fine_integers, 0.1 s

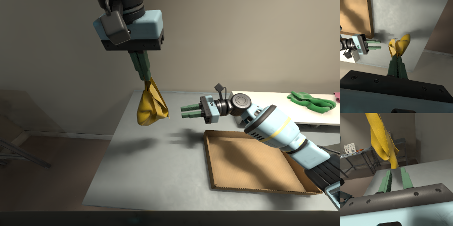R 505 -58 227, -3 99 -16, 100 3 0, 25. L 447 62 423, 17 -8 -98, 15 99 -6, 2. Base. Head 0 46. Camera 165 0 572, 70 0 -72, 0 -100 0
50542,-5785,22748,-13065,-13381,-11111,2542,44651,6243,42274,2150,29508,-1043,180,0,0,0,-9,7980

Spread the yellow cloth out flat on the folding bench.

51277,-3850,24530,-12786,-13462,-10968,2292,44647,6206,42289,2141,29504,-1049,1,2,7,0,-13,7980
